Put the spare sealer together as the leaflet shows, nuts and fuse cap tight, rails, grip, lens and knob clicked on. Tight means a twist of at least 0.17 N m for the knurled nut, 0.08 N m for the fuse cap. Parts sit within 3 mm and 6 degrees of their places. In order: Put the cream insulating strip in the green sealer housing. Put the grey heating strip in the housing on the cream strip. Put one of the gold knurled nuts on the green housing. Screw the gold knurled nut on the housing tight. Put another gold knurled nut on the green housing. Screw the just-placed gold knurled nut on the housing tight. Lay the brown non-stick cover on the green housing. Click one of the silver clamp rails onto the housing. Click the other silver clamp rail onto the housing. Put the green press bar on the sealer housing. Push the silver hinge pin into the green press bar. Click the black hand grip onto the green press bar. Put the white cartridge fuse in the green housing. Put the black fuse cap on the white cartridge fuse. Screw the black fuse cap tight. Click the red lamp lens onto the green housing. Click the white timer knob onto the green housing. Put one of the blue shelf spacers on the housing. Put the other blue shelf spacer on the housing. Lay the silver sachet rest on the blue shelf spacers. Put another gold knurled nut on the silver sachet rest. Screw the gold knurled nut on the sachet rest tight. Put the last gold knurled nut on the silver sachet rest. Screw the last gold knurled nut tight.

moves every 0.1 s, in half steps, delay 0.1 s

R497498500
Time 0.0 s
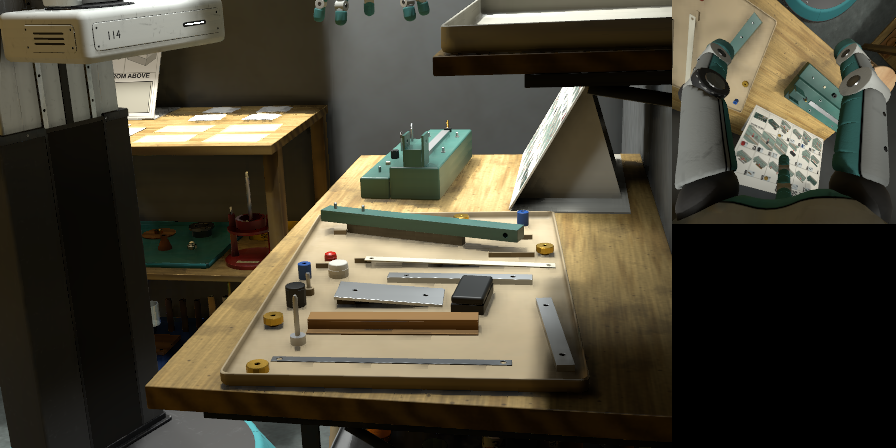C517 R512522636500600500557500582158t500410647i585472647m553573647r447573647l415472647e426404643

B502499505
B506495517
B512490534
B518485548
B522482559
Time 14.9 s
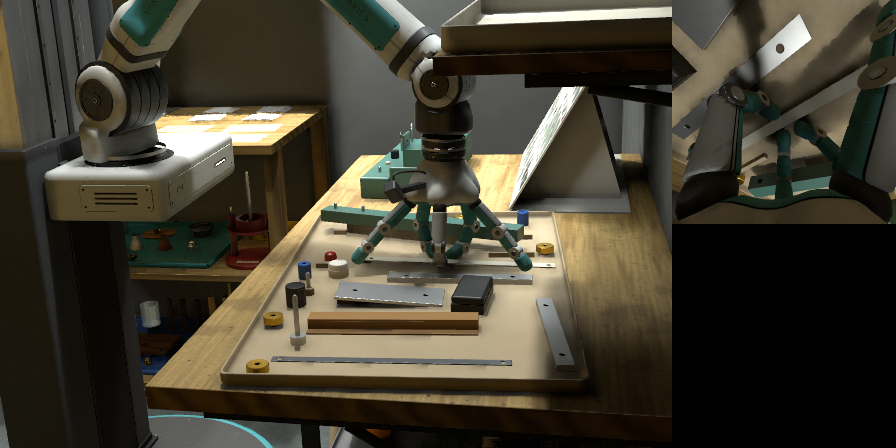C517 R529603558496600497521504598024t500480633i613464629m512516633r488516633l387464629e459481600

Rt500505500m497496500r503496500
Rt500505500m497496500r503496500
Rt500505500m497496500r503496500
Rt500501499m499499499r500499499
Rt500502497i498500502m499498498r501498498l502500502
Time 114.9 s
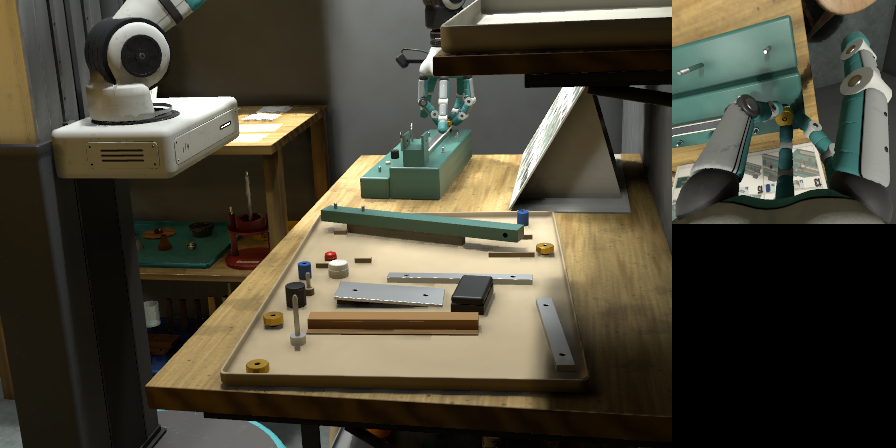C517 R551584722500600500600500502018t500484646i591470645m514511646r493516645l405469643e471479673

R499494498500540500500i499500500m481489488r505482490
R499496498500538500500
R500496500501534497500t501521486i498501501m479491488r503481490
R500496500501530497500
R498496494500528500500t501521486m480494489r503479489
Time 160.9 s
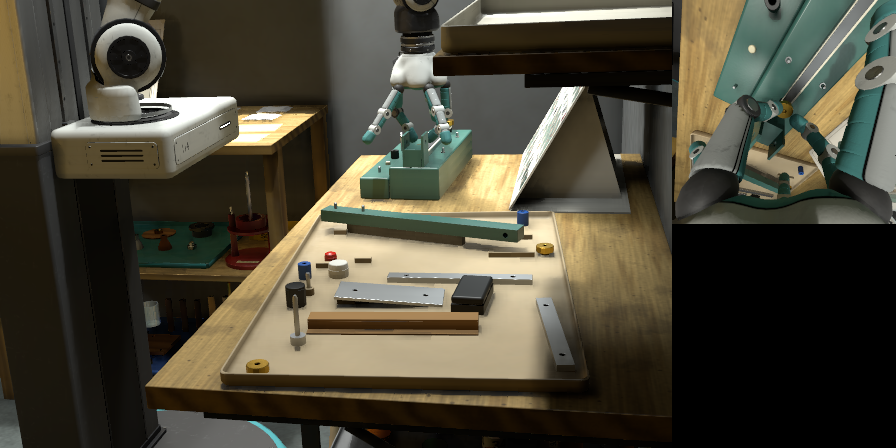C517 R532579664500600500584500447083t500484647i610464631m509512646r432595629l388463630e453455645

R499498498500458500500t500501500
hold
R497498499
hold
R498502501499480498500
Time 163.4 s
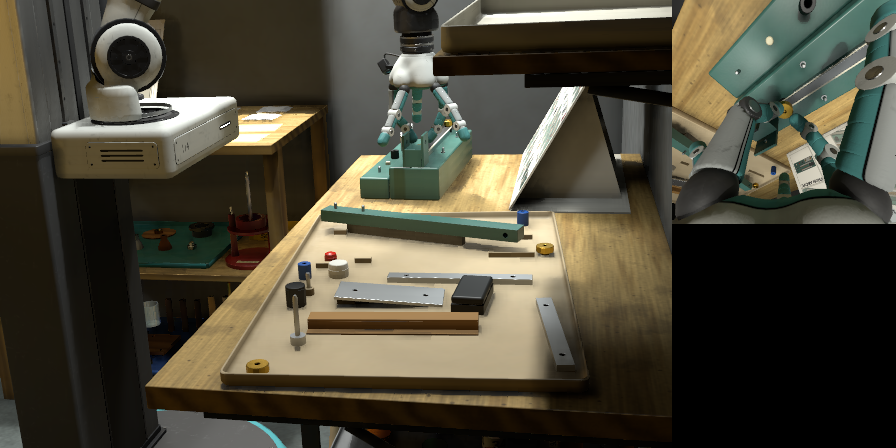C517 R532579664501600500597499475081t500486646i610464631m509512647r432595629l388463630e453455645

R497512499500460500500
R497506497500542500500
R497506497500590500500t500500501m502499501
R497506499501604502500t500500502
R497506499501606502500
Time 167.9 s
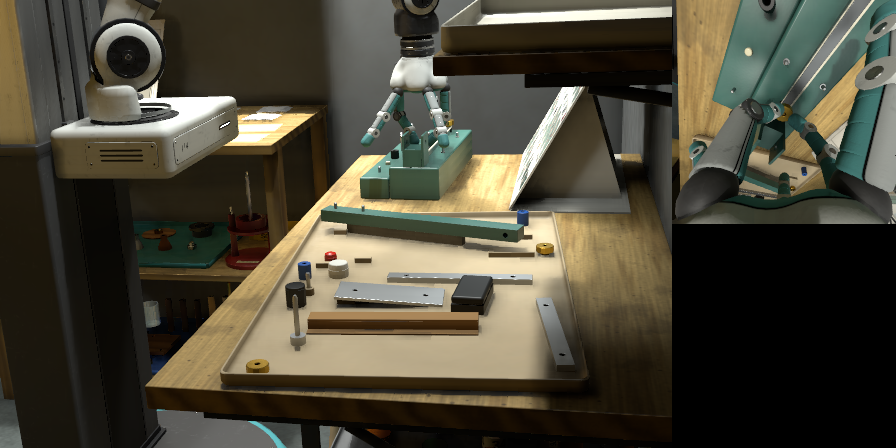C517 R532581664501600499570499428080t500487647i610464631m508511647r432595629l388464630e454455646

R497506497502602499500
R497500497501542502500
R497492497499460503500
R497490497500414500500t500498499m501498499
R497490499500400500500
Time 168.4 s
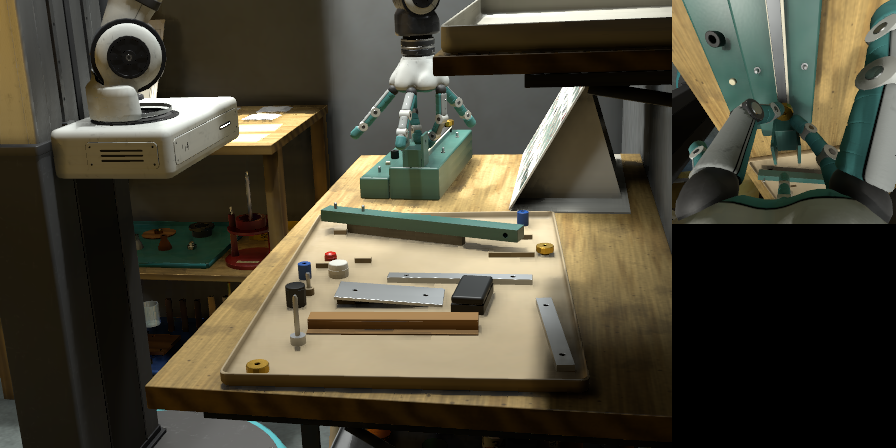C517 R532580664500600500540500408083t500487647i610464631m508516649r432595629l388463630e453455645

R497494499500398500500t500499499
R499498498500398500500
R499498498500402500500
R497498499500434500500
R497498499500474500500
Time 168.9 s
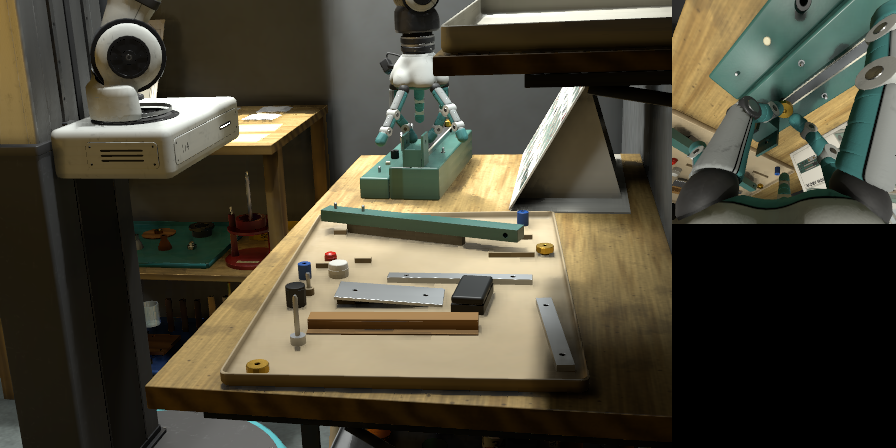C517 R532579664500600500597500476082t500485646i610464631m509512647r432595629l388464630e453455645

hold
hold
R497506499500458500500
R498514501500416500500
R498514501500460500500
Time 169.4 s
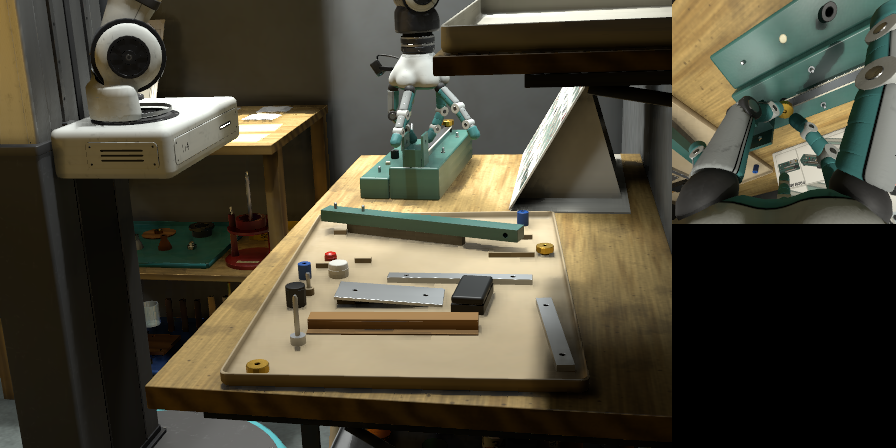C517 R532581664500600500600500504081t500485646i610464631m509512647r432595629l388463630e454455645

R497506499500542500500
R497506497500590500500t500501501m503501502
R497506497500604500500m502503502
R495506498500604500500t500502502m502505504
R497506497500604500500t500501501m502506503
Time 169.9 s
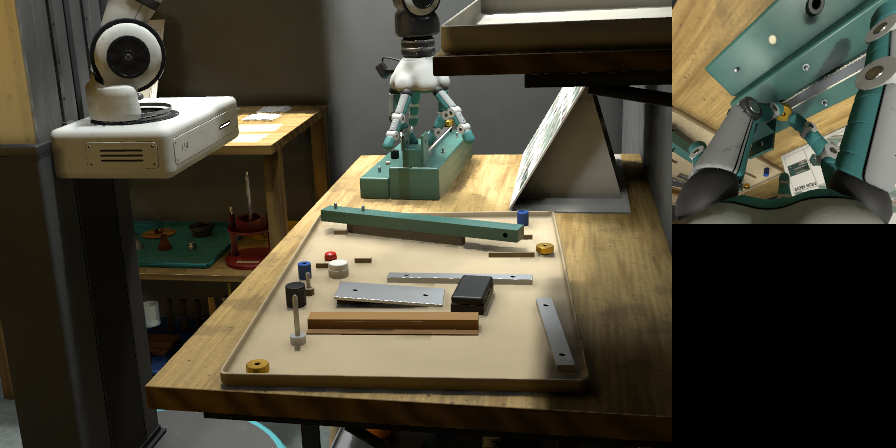C517 R532581664500600500593500464080t500486647i610464631m509510646r432595629l388463630e454456645

R497506497500604500500
R499508496500604500500t500498500m501506503
R499506496500606500500
R497502497500560500500
R497494497500476500500t500498499m500501500
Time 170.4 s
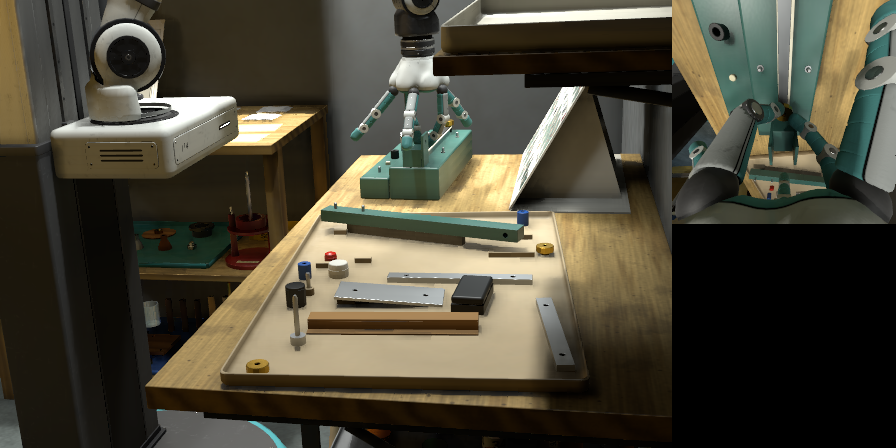C517 R532581664500600500523500403080t500487647i610464631m508511647r432595629l388463630e454456645

R497490497500418500500
R497490499500400500500
R497494499500398500500t500501500
R497496499500398500500
R497498499500398500500
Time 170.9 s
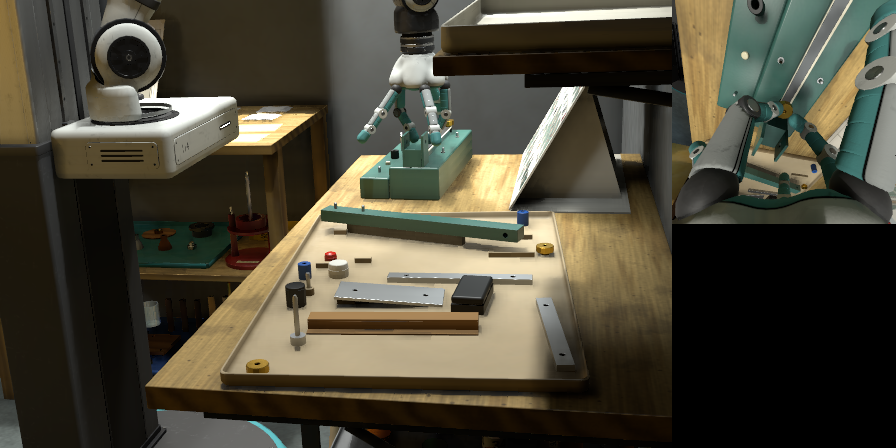C517 R532580664501600500582500442081t500485646i610464631m508512647r432595629l388463630e453455645

R497504499498400501500
R497512499498400501500
R499512498500430500500
R497506499500508500500m501499500
R497506497500576500500t500499500m503499501
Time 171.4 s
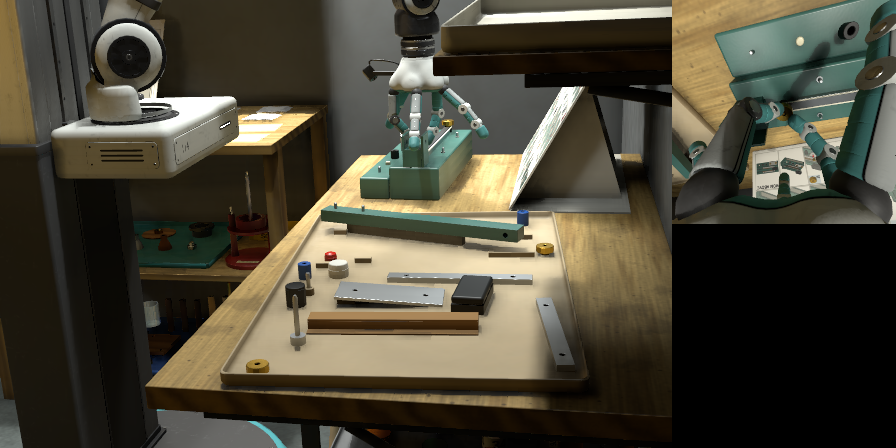C517 R532581664501600500599499514080t500486646i610464631m507512646r432595629l388464630e454455645

R497506497500600500500t500499501m504500502
R497506499500604500500t500498501m504500502
R496506500500606500500t500498502
R496506500502606499500m502502503
R497506499502604499500m502504503
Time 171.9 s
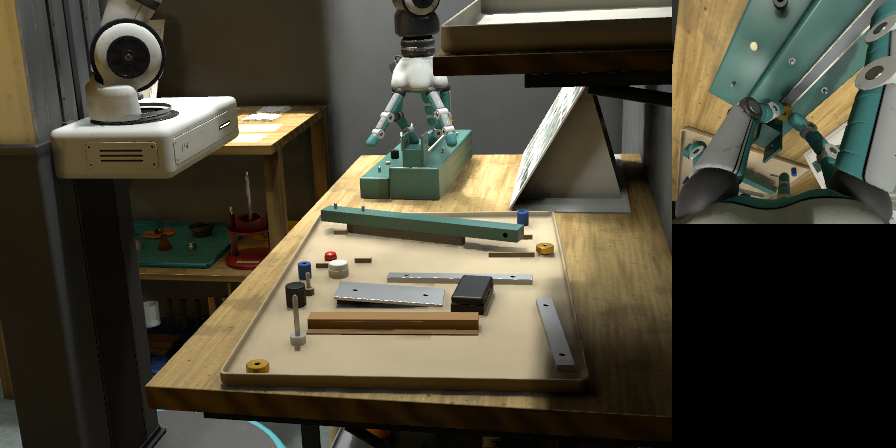C517 R532581664501600499571499430080t500486647i610464631m509510646r432595629l388463630e454455645

R497506499501604502500
R497506499501584502500
R497498499500510500500t500500499m499502500
R497490499500438500500m499503499
R497490499500406500500m500504500
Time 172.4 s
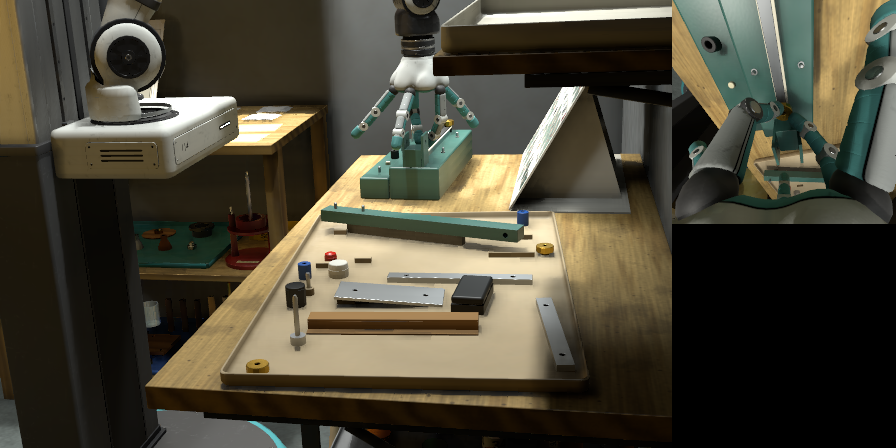C517 R532581664500600500522500403081t500485647i610464631m509511647r432595629l388463630e454455645

R497492499500398500500m500501500
R497496499500398500500m501499500
R497498499500398500500
R497502499500398500500
R497508499500398500500
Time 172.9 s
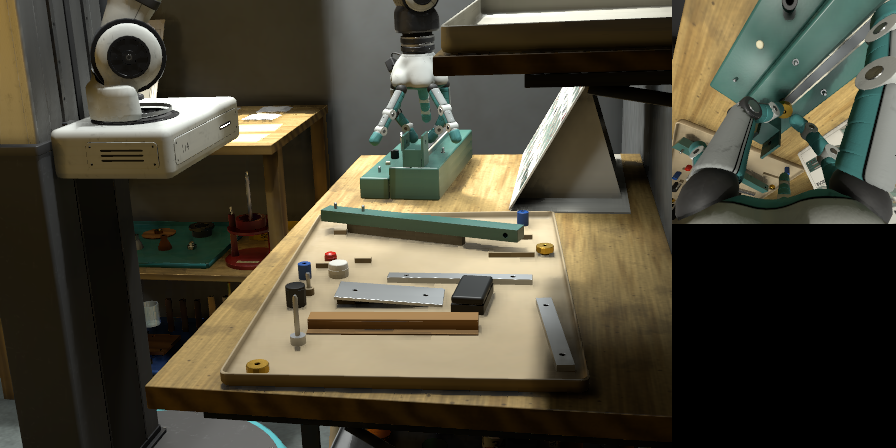C517 R532580664500600500592500460081t500486646i610464631m509512647r432595629l388463630e453455645

R497514499500408500500
R499510498500476500500
R497506497500556500500t500500501
R497506497500596500500m500500502
R497506499500604500500t500499502m499500501
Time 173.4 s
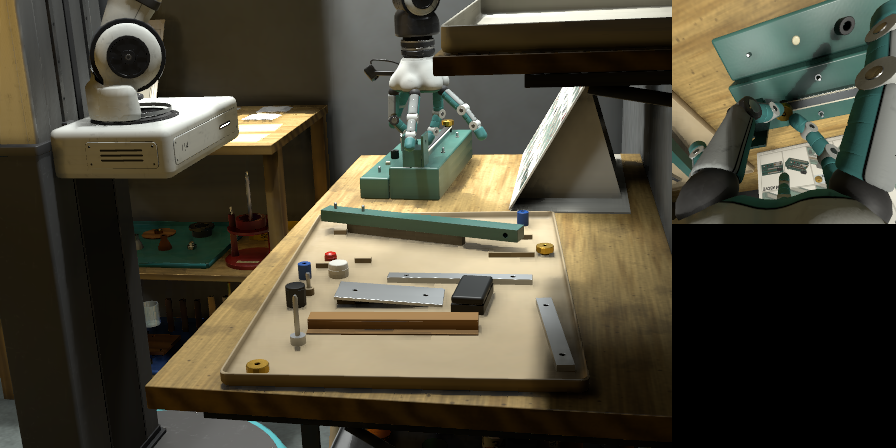C517 R532581664500600500600500497081t500486646i610464631m509511646r432595629l388463630e454455645

R497506499500604500500m497499501
R497508499500604500500t500498502m497500501
R497508499500604500500t500498501m497500500
R497508499500604500500
R497508497500602500500
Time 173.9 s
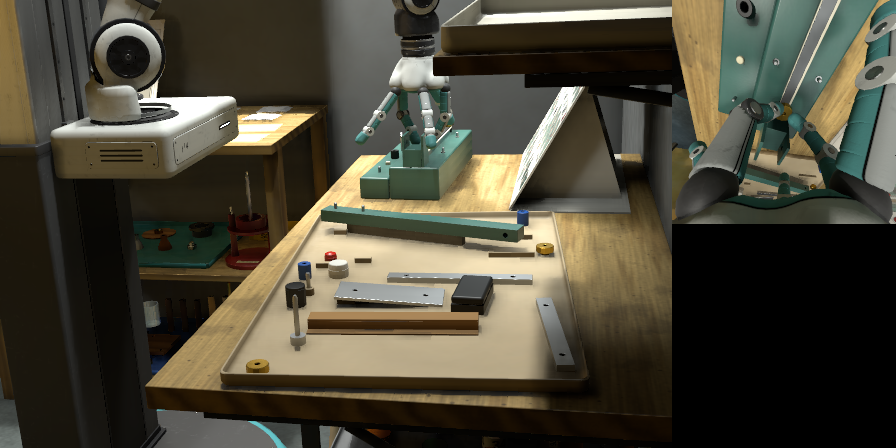C517 R532581664501600500547499411080t500486647i610464631m508510647r432595629l388463630e454456645

R495500498501544502500t500500499m501502500
R493492498501460502500t500501498m501505500
R495488498500412500500t500503497m500507501
R497490499500400500500t500501499m500504500
R497496499500398500500m500499500
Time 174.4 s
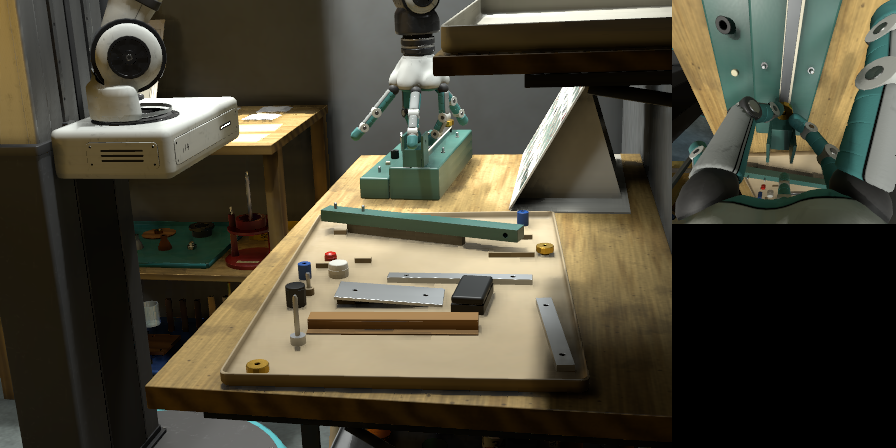C517 R532580664500600500557500418082t500487645i610464631m508514647r432595629l388463630e453455645

R499498498500398500500t500499502
R499498498500398500500t500499501
R497504499500398500500
R497512499500400500500
R497512499
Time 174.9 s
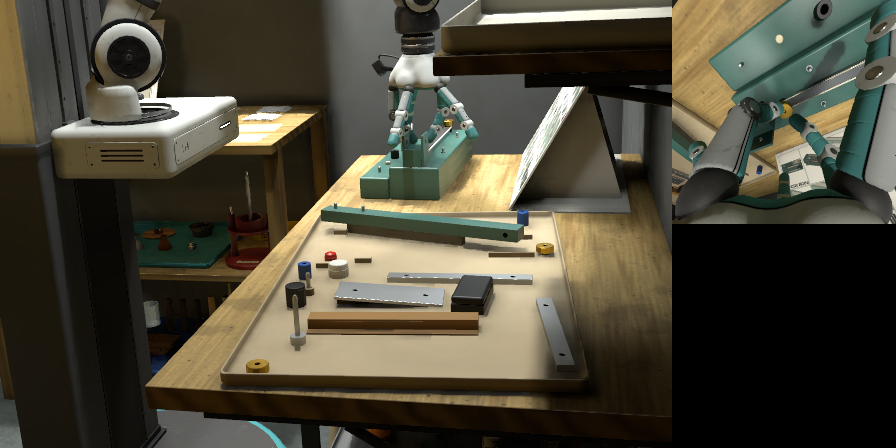C517 R532580664500600500600500500081t500486647i610464631m509512647r432595629l388463630e454455645

R497506499500526500500
R497506497500584500500
R497506497500602500500m501500502
R497506499500604500500t500500501m499501502
R497506499500606500500m496502502
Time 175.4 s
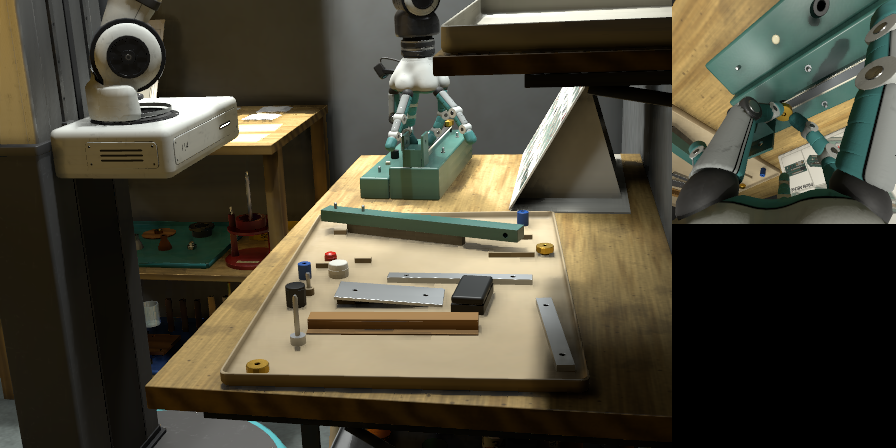C517 R532581664500600500595500468081t500486646i610464631m510510646r432595629l388463630e454456645

R497506497500606500500m494505502
R497506497501604502500t500498502m494508501
R494506496501604502500
R494504496500572500500t500499500m498505500
R494496496498494501500t500499498m498506500
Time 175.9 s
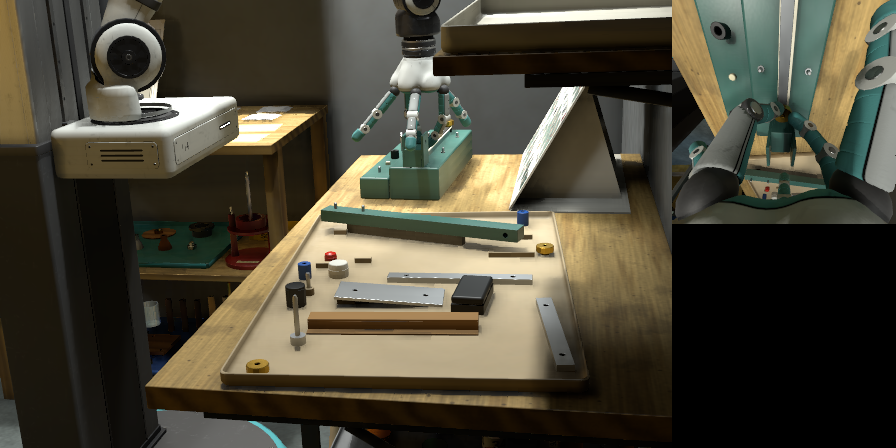C517 R533581664501600500520500402080t500486648i610464631m509510647r432595629l388463630e454455645

R494488496498428501500t500500497m497507500
R497488497500402500500t500500497
R497494499500398500500t500500499m501499500
R498498501500398500500t500500501m502497500
R498498501500398500500t500500502m502496500
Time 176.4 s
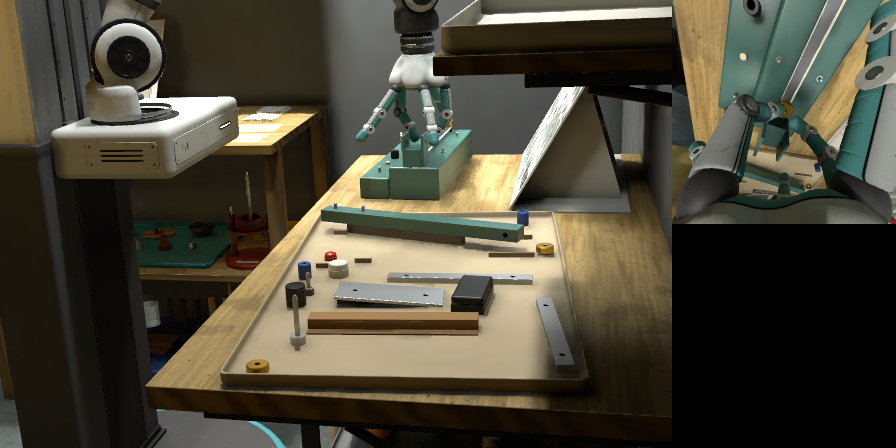C517 R532580664501600500579500439083t500486645i610464631m507515647r432595629l388463630e453455645

R497498499498418501500
R497498499498460501500
R497498499500490500500
hold
hold
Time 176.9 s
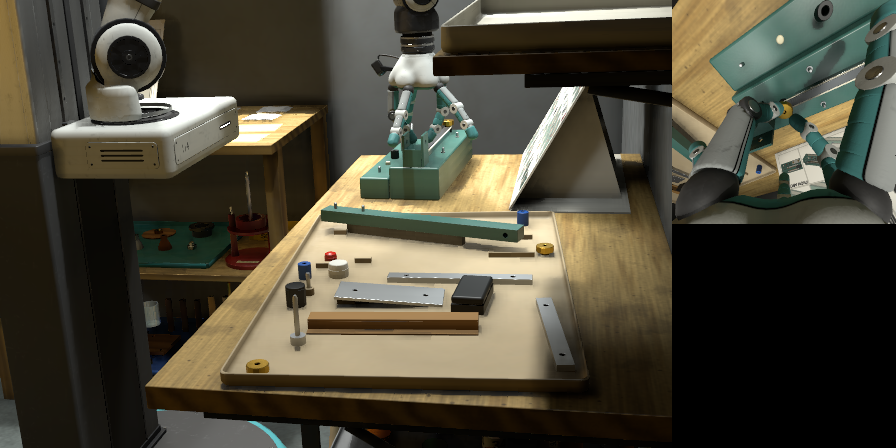C517 R532580664500600499598500482081t500486646i610464631m508512646r432595629l388463630e453455645

R499506498500458500500
R499514498500418500500
R497512499500460500500
R497506497500542500500
R497506497500590500500t500500501m501499501
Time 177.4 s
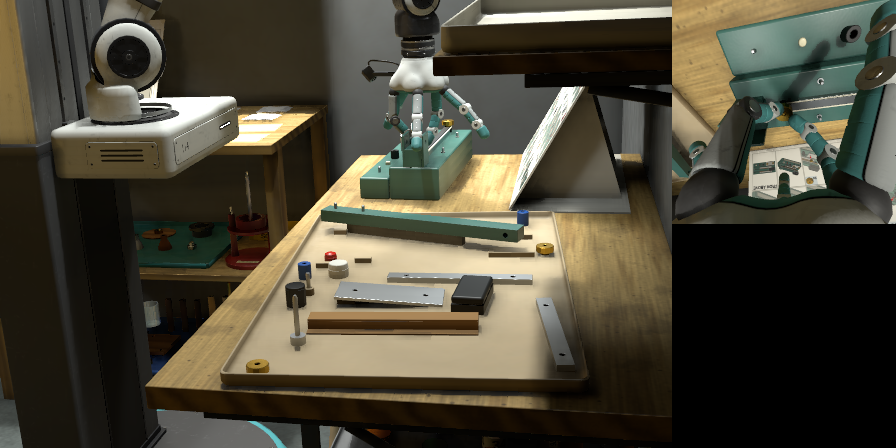C517 R532581664500600500600500509081t500486646i610464631m508512646r432595629l388463630e454456645

R497506499500604500500
R497506499500604500500t500499502m497500501
R497506497500604500500m495503501
R497506497500606500500t500497502m492505501
R497508497500606500500t500495502
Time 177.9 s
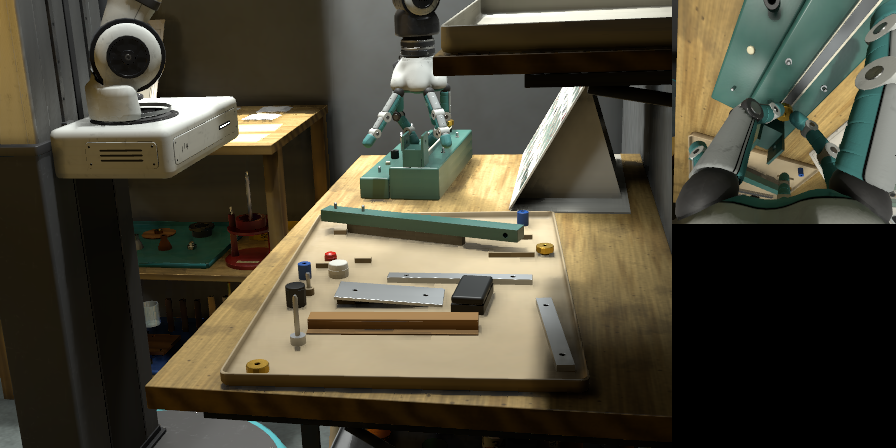C517 R532581664500600500566500425080t500488647i610464631m511509647r432595629l388463630e454456645

R497508497500604500500t500498500m497503500
R495502498500558500500t500498499m499505500
R492494497500476500500t500501497m499508500
R495488498500420500500t500502497m497510500
R497488499500402500500t500502499m499505500
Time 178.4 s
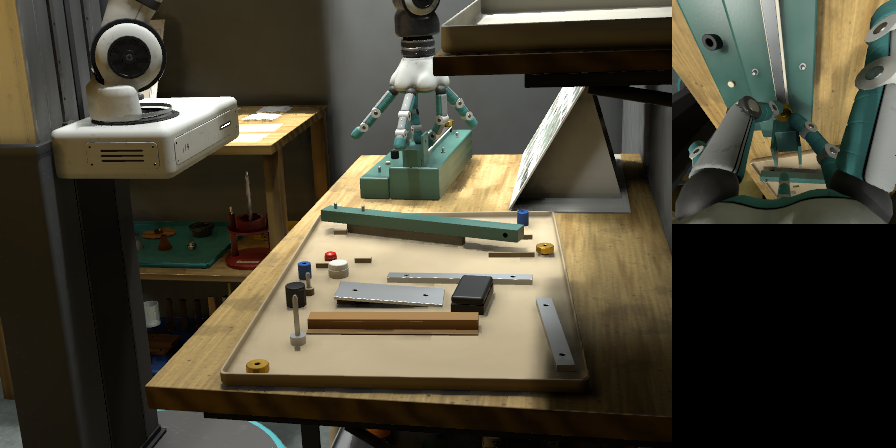C517 R532581664501600500528500404082t500485646i610464631m508512646r432595629l388463630e453455645

R497494499498398501500t500501501m501498500
R497498499498398501500t500500502m502495501
R499498498500398500500m501495500
R499504498500398500500
R497512499500398500500
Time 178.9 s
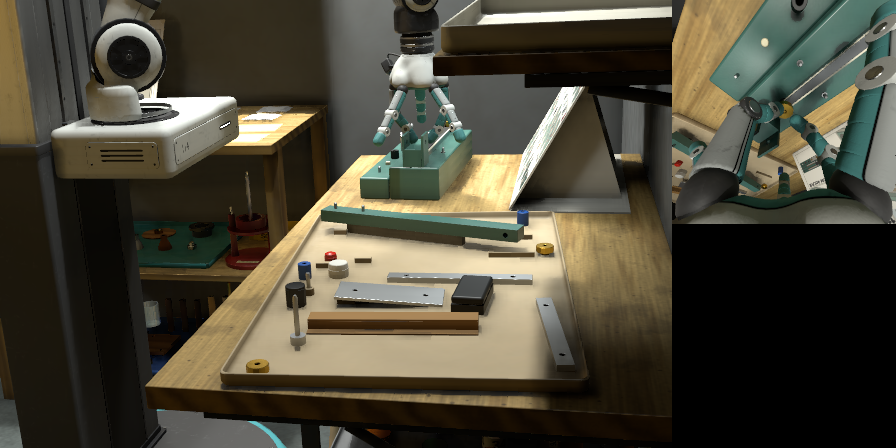C517 R532580664500600500595499468082t500486646i610464631m509513647r432595629l388463630e453455645

R497514499500430500500m500499500
R497506499500510500500
R497506497500576500500t500499500m503498501
R497506499501600502500m504498502
R497506499501604502500
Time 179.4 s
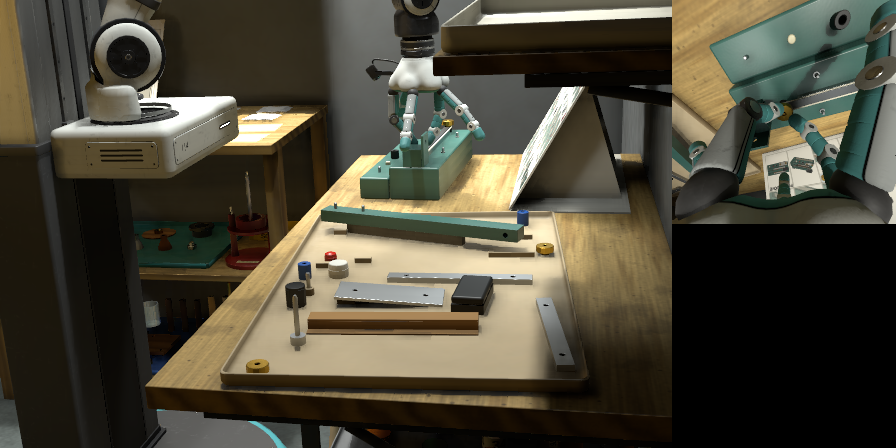C517 R532581664501600500599499490080t500487646i610464631m509511646r432595629l388463630e454455645

R497506499500606500500t500497502m500502502
R495506498500606500500t500497502m497507503
R497506497500604500500
R497506497500604500500
R494504496500584500500t500501500m494507500
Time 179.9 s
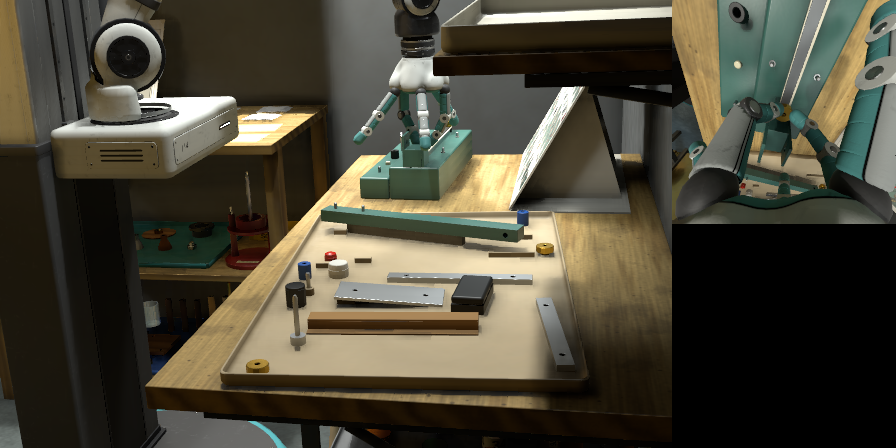C517 R533581664501600500539500408081t500484647i610464631m512506647r432595629l388463630e454456645

R494496496500510500500t500503499m496510501
R494488496499438503500t500503498m496510500
R497488497498406501500t500503498m496510500
R497492499500398500500t500501499m500501500
R497498499500398500500t500499500m501496500
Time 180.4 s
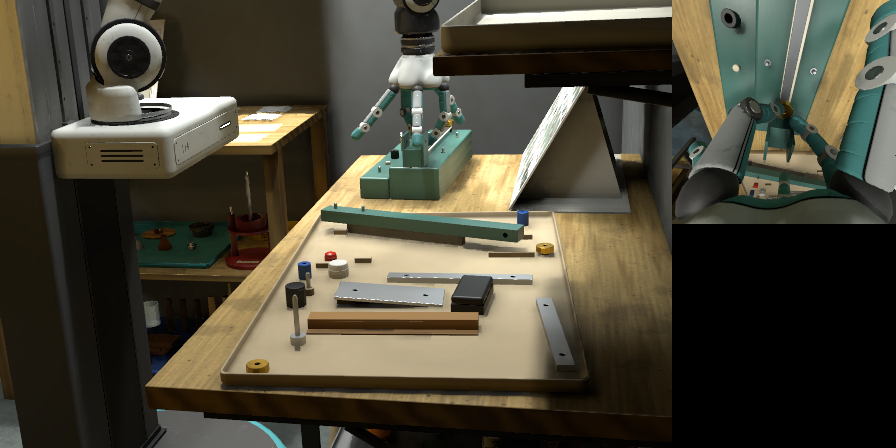C517 R532580664500600500563499422083t500487646i610464631m506518647r432595629l388463630e453455645

R497498499500398500500m503494500
R497500499500398500500t500499501m501495500
R497508499500398500500
R499514498500408500500m500499500
R499510498500476500500
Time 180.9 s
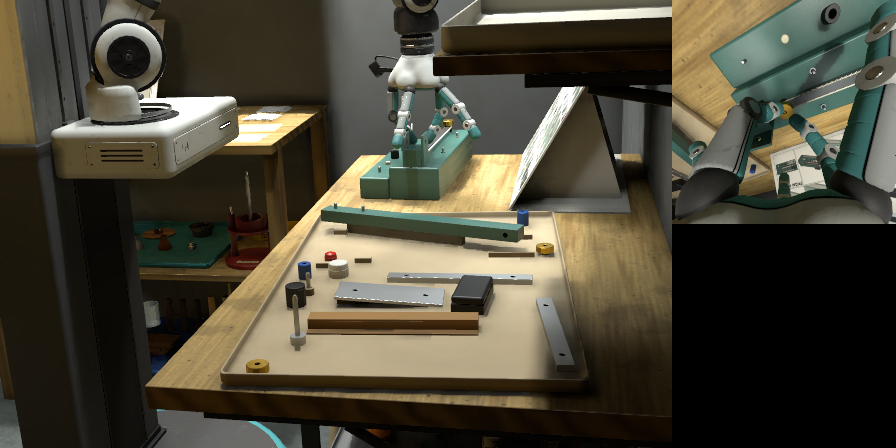C517 R532580664500600500600500498081t500486647i610464631m508512647r432595629l388463630e453455645

R496508500500556500500
R496508500500596500500m503500501
R497508499500604500500t500498500
R497506499501604502500t500496501m500502501
R497506499501604502500t500493503m497506502
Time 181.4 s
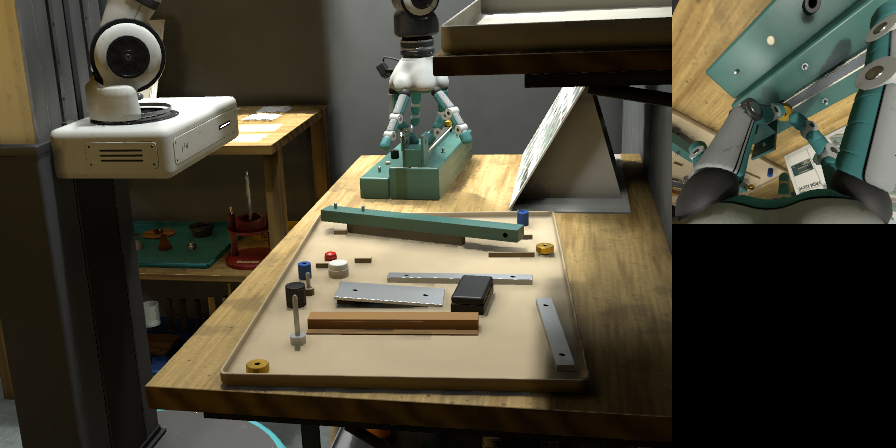C517 R532581664501600500587499451079t500488645i610464631m511508646r432595629l388463630e454456645

R497506497500606500500t500492504m495509503
R497504497500606500500
R496504495500602500500t500502500m496503501
R494498496500542500500t500505498m495504500
R495486498500460500500t500506497m496499497
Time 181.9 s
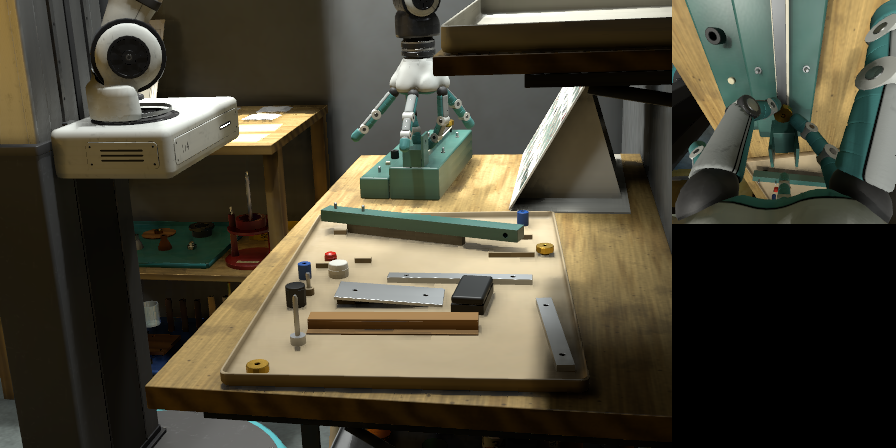C517 R532582664500600500520500402086t500481649i610464631m509514648r432595629l388463630e454456645

R496484500500412500500t500509496m495498497
R497490499500400500500t500506497m499496497
R499496498498398501500t500501500m502497500
R499498498500398500500t500497502m503499501
R498500501500398500500t500496502
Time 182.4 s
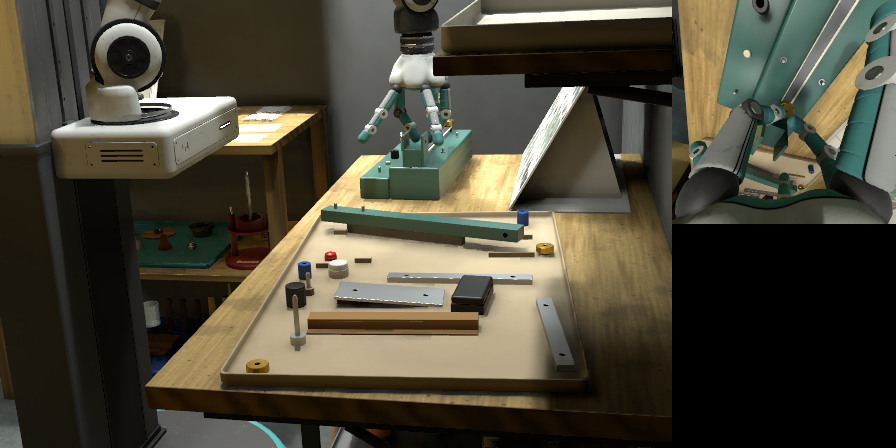C517 R532580664500600500584500445078t500489645i610464631m507511646r432595629l388463630e453455645

R497504499500400500500
R497512499500400500500
R499512498
R497510497500526500500m502500501
R495508498500584500500m505501503
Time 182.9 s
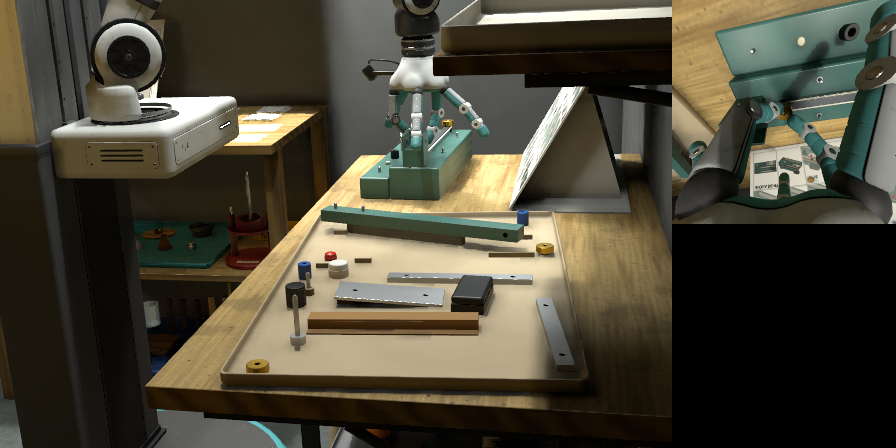C517 R533581664501600500599499512080t500486647i610464631m506511645r432595629l388464630e454455645

R495508498501602502500m505502503
R495508498501604502500m503504503
R495508498500606500500t500498501m501507504
R497506499500606500500t500496502m498509504
R499506498500604500500t500494503m495510503
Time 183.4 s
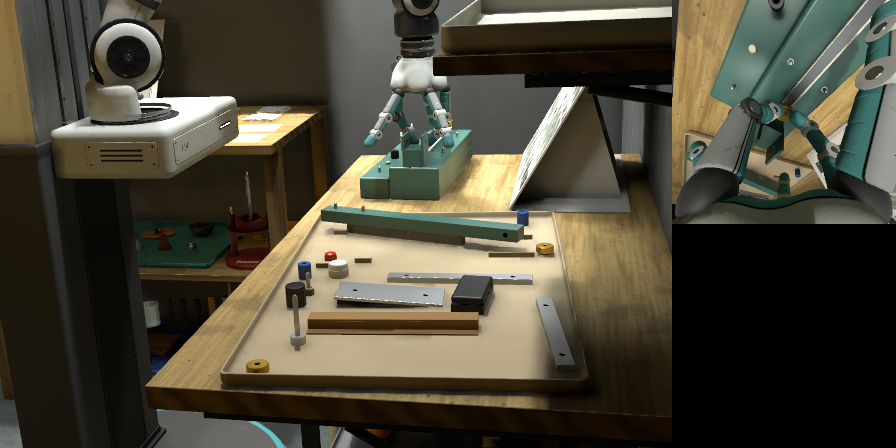C517 R532581664501600500568500427081t500488646i610464631m512509647r432595629l388463630e454455645

R499506496500604500500
R499502498500572500500t500498501m498496497
R500494500500494500500t500497502m501493497
R500488500500428500500m501493497
R497488499500402500500m500494497
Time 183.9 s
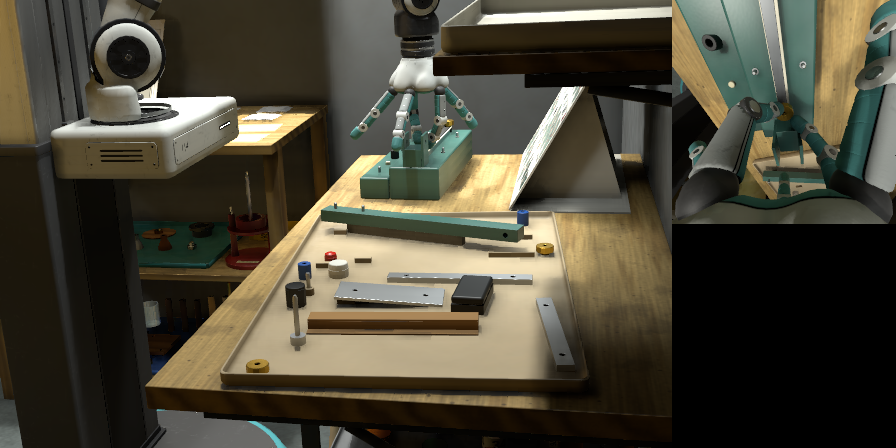C517 R532581664500600500533500405082t500485647i610464631m509513647r432595629l388463630e453455645

R497492497500398500500t500501500m499498499
R497498499500398500500t500502499m499500500
R497498499500398500500m500502501
R497498499500418500500
R499498498500458500500
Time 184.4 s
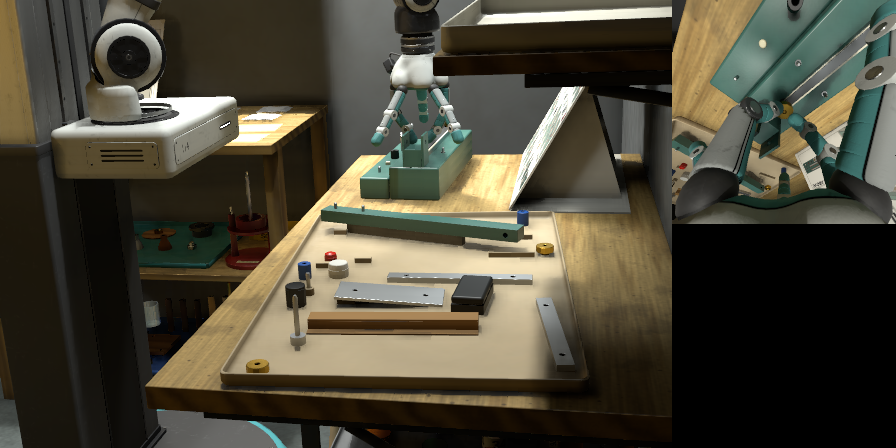C517 R532580664500600500596500472081t500486647i610464631m508511646r432595629l388463630e453455645

hold
hold
R497498499
R497498499499494498500
R497498499499480498500
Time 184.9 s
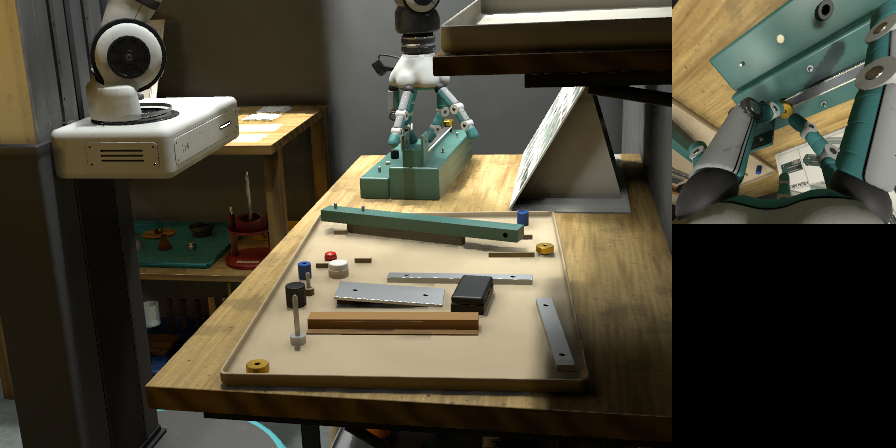C517 R532580664500600500598500483081t500486647i610464631m508511647r432595629l388463630e453455645

R497498499500464500500
R497498499500448500500
R497498499500446500500
R497498499500456500500
R497498499500472500500
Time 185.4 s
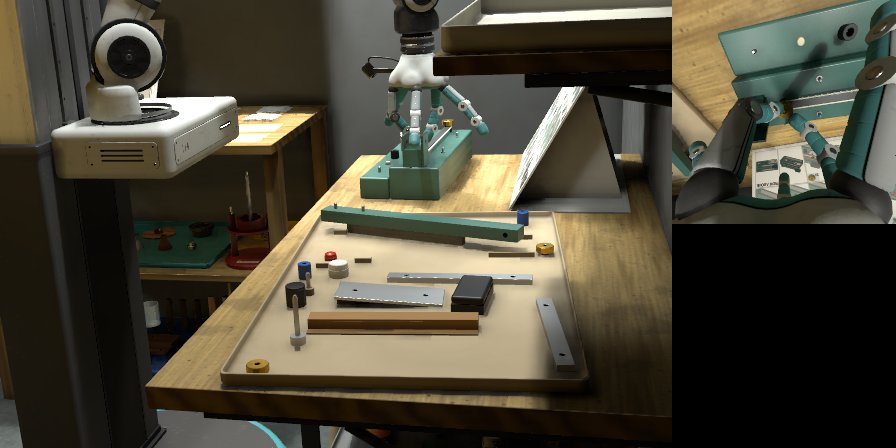C517 R532580664500600500598500522081t500486647i610464631m508511647r432595629l388463630e453455645

R497498499500488500500
hold
hold
Rt500492500m503505500r503496504
Rr506490508
Rm503505500r507490509
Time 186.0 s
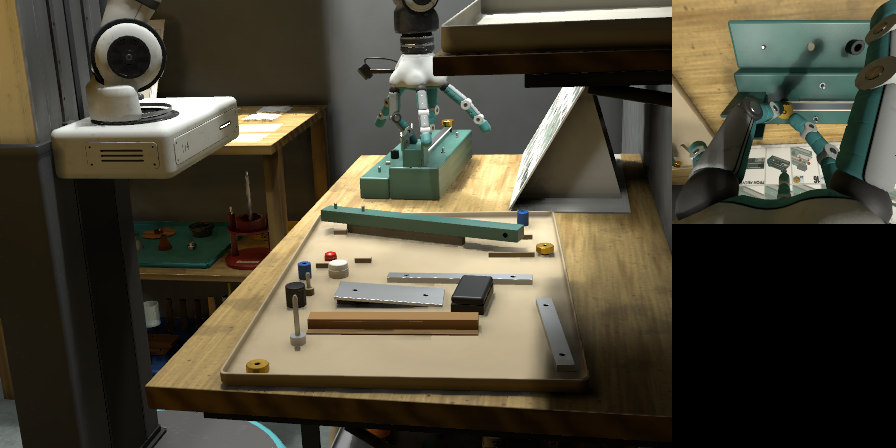C517 R532580664500600500595500531083t500483647i610464631m509513646r433594631l388463630e453455645

Rm503504500r507490508
Rr508489507
Rr508489507
Rr508489506
Rr508489505
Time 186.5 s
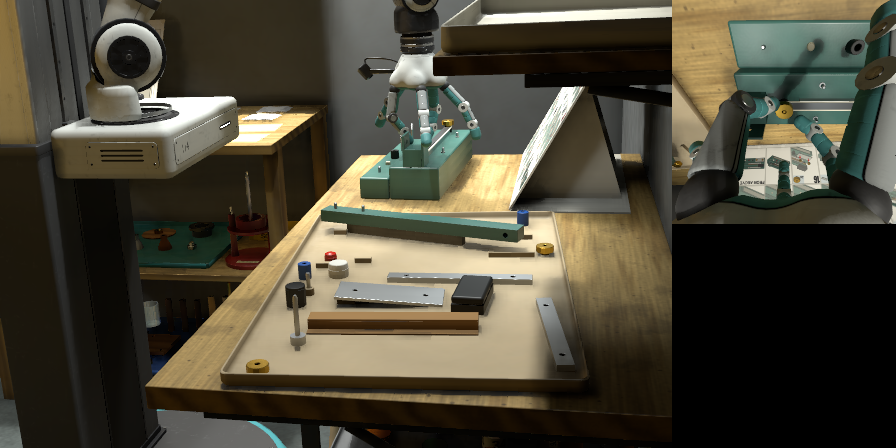C517 R532580664500600500595500531077t500478647i610464631m513518646r444577643l388463630e453455645

Rr508489505
Rr508489504
Rr508488503
Rr508488503
Rr508488502
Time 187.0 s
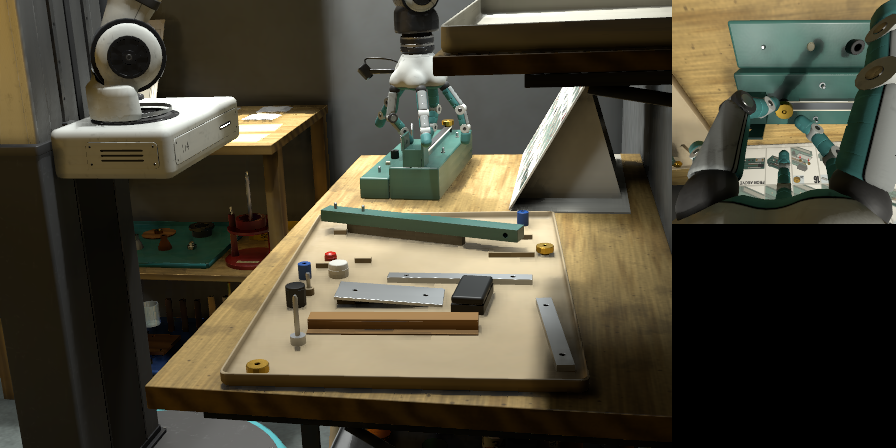C517 R532580664500600500595500531065t500478647i610464631m513518646r454563649l388463630e453455645

Rr509489501
Rr509489501
Rr509489500
Rr508488499
Rr508488499
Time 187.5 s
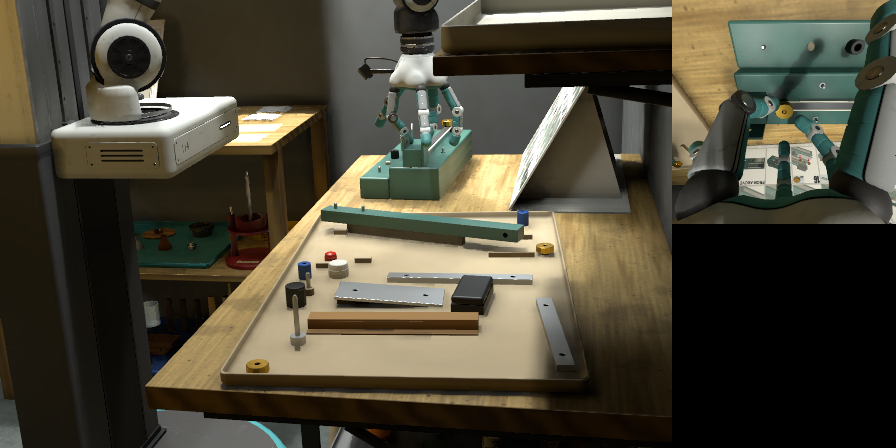C517 R532580664500600500595500531050t500478647i610464631m513518646r468545651l388463630e453455645

Rr507489499
Rr507491499
Rr506491499
R499500498t500498500i503500498m501502500r506492497l499500499
R499512498r506491497
